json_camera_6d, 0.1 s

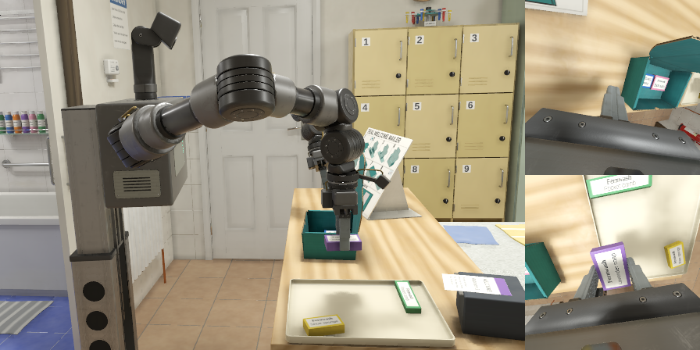R 176 143 1028, 3 98 19, -3 20 -98, 49. L 209 45 1524, 18 96 -21, -15 -18 -97, 0. Base. Camera 472, -3 -98 -20
{"right": {"position": [0.176, 0.143, 1.028], "rotation": [0.999, -0.028, -0.034, -0.027, 0.196, -0.980], "gripper": 0.049}, "left": {"position": [0.209, 0.045, 1.524], "rotation": [0.972, -0.205, -0.116, -0.154, -0.180, -0.972], "gripper": 0.000}, "base": [0.000, 0.000, 0.000]}

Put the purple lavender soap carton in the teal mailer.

{"right": {"position": [0.164, 0.135, 1.063], "rotation": [0.992, -0.004, -0.128, -0.124, 0.198, -0.972], "gripper": 0.039}, "left": {"position": [0.210, 0.045, 1.524], "rotation": [0.972, -0.205, -0.115, -0.154, -0.181, -0.971], "gripper": 0.000}, "base": [0.000, 0.000, 0.000]}
